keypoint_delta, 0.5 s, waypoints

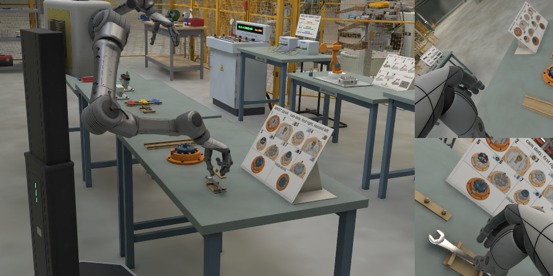R 50 675 1870, 4 100 -2, 93 -3 35, 23, tips 15 31 134, 25 70 135, 6 70 136, -11 43 72. L -208 276 2587, 0 100 0, -98 0 22, 104, tips 9 10 133, 25 -112 135, 6 -113 135, -11 -113 131. Base. Camera 743, 0 28 96, 100 -2 0

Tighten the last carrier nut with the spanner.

R501503499503499504494500501t500500500i500500501m500500500r500500500 L500500500 B500500500
